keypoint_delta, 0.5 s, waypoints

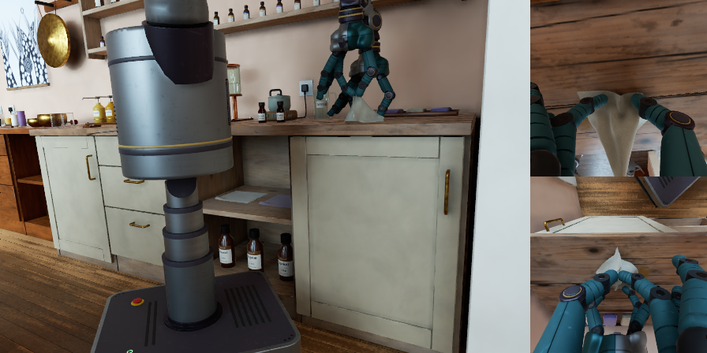R 334 -31 1387, 10 98 16, -86 0 51, 0, tips 0 -16 233, 37 124 232, 0 10 234, -37 139 227. L 423 64 1515, 1 100 0, 81 -1 -59, 50, tips 0 42 232, 37 -162 208, 0 -36 234, -37 -155 214. Camera 992, -1 20 98, 100 5 0

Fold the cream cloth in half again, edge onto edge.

R500500500505501498497501503t500531484i500500500m500457476r500504498 L500494500507500494492500506t500502500i500498498m500494502r500492492
